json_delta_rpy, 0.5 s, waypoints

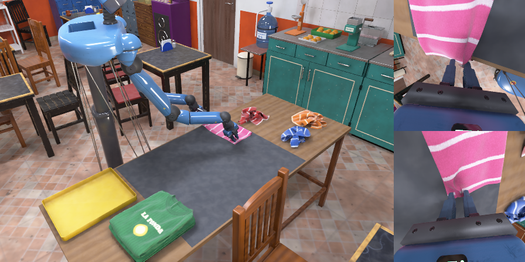R 657 -323 836, 42 13 -90, 85 30 44, 22. L 541 -12 832, 40 16 -90, -85 -29 -43, 22. Base. Camera -120 -1742 1981, 28 78 -56, 93 -36 -3

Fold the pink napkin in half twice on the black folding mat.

{"right": {"position": {"x": -22.5, "y": -8.0, "z": 10.9}, "rotation": {"roll": 0.1, "pitch": 0.1, "yaw": 0.0}}, "left": {"position": {"x": -21.5, "y": -7.1, "z": 11.4}, "rotation": {"roll": 0.0, "pitch": 0.1, "yaw": 0.0}}, "base": {"forward": 0.0, "left": -0.1, "turn_left": 0.0}}
